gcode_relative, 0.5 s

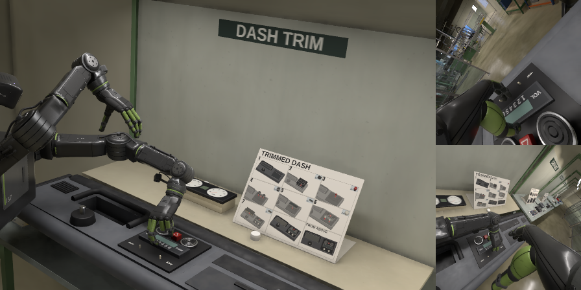R 421 70 384, 0 0 -100, 100 0 0, 96, tips 15 -12 123, 21 106 124, 4 106 125, -13 107 122, -28 104 102. L 578 41 43, 16 -10 -98, 51 86 -1, 57, tips 16 -9 125, 24 -82 125, 6 -81 125, -10 -40 61, -22 -41 55. Base. Camera 880 -1397 887, -9 94 -33, 99 13 8

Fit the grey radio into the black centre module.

T2 G91 G1 X3.0 Y1.1 Z2.0 A3.0 B4.3 C0.1 S39.7
T2 M100 (thumb) -0.6 -6.6 0.0
T2 M100 (index) 0.0 7.7 0.0
T2 M100 (middle) 0.0 7.6 0.0
T2 M100 (ring) 0.0 0.1 1.7
T2 M100 (little) 0.4 1.2 2.0
